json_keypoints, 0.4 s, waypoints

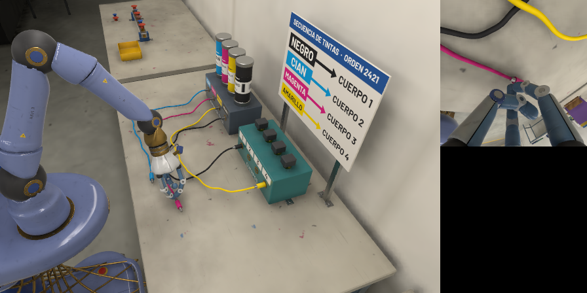R 447 -39 893, 12 -40 -91, 25 -87 42, 13, tips 0 28 102, 0 7 143, -9 1 148. Camera 375 -669 1673, 25 69 -68, 94 -33 1
{"arm": {"points": [432.3, 9.7, 1001.7, 442.4, -24.3, 885.9, 450.9, -53.4, 900.0], "thumb": [0.0, 28.0, 102.0], "index": [0.0, 6.9, 143.5], "middle": [-9.2, 0.9, 148.4]}}

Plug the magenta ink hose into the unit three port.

{"arm": {"points": [437.7, 8.0, 1016.7, 448.2, -28.0, 901.9, 455.5, -53.0, 914.0], "thumb": [0.0, 28.0, 99.7], "index": [6.6, 3.8, 146.7], "middle": [-2.4, 0.6, 145.5]}}
